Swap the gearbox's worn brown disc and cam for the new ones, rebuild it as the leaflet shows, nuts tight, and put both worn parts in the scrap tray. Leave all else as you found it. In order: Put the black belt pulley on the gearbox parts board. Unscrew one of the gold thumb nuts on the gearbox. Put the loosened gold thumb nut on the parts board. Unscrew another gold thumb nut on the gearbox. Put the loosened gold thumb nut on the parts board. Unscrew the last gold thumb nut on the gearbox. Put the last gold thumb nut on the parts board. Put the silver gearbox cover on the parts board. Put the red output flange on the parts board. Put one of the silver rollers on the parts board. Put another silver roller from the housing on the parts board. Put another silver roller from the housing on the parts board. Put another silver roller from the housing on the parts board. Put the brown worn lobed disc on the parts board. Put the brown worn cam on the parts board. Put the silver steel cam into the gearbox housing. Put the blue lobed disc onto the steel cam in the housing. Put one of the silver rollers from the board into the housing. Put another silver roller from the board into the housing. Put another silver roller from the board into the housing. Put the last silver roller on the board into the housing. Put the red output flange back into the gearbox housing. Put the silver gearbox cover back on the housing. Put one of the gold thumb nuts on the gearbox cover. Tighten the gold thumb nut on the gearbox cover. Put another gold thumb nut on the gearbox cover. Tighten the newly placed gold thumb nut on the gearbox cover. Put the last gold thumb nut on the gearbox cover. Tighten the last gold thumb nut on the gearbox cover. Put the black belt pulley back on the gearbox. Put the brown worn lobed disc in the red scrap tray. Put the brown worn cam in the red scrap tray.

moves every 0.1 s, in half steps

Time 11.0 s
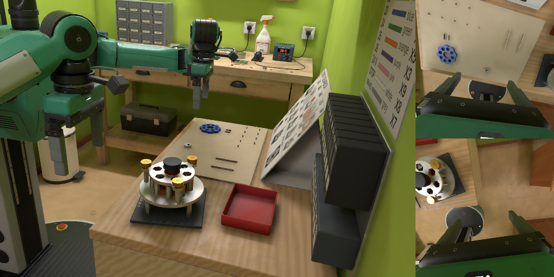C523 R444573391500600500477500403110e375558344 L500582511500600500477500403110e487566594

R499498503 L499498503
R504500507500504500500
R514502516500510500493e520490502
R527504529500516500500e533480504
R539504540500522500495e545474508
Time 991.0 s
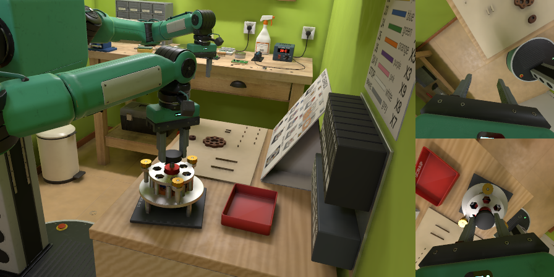C523 R484590427500600500415500448043e418543361 L499580586500600500415500447060e439549652

hold
hold
hold
R497498499
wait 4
R497500499
R498502501
hold
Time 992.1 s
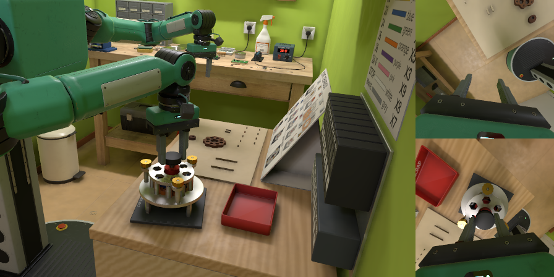C523 R484591427500600500415500448043e418544361 L499580586500600500415500447060e439549652

R498502501
hold
R497502499
R497502499
R497502499
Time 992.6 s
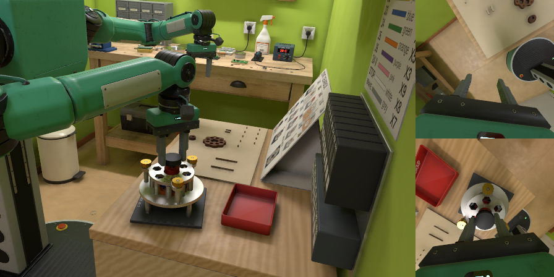C523 R484592427500600500415500448043e418544361 L499580586500600500415500447060e439549652

R497502499
hold
R498502501
R498502501
R497502499
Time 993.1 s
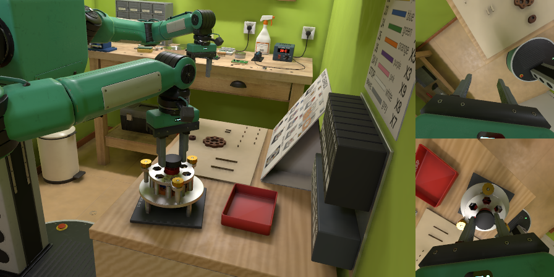C523 R484593427500600500415500448043e418544361 L499580586500600500415500447060e439549652

R497502499
hold
R498502501
R498502501
R497502499
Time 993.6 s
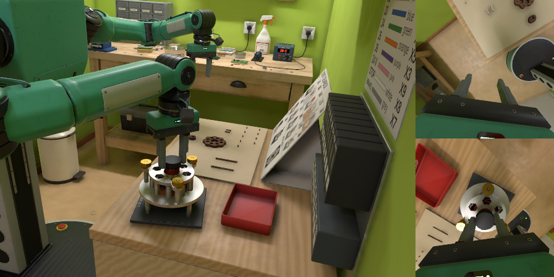C523 R484594427500600500415500448043e418545361 L499580586500600500415500447060e439549652

R497502499
R497502499
R497502499
R497502499
hold
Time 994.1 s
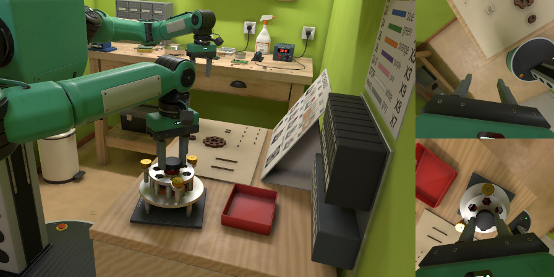C523 R484595427500600500415500448043e418545361 L499580586500600500415500447060e439549652

R497502499
hold
R498502501
R498504501
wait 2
R497498499
hold
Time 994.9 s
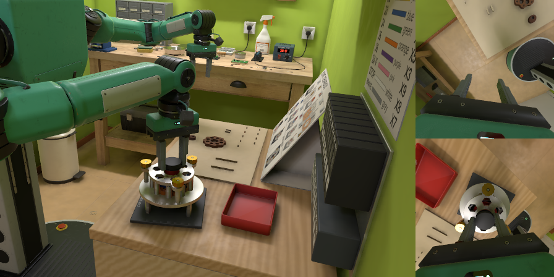C523 R484595427500600500415500448043e418545361 L499580586500600500415500447060e439549652

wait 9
R498498501500500500515
hold
hold
R497500499
hold
hold
